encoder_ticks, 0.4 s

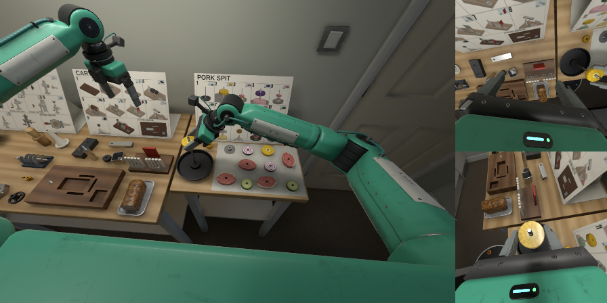R joints 67 14 -75 98 -102 58 -13, 523 177 167, 0 70 -71, 100 1 0, 54. L joints 91 60 -77 94 91 -104 15, 600 403 283, 0 0 -100, -33 -94 0, 110. Torso joints 697. Base. Head 5 52. Camera 131 8 622, 62 5 -79, 8 -100 0
2811,2202,1196,3164,885,2708,1901,54,3083,2730,1171,3116,3088,868,2216,110,697,0,0,2048,2099,2636

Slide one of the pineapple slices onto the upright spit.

2769,2205,1174,3142,860,2672,1869,49,3083,2730,1171,3116,3088,868,2216,110,697,0,0,2048,2099,2635
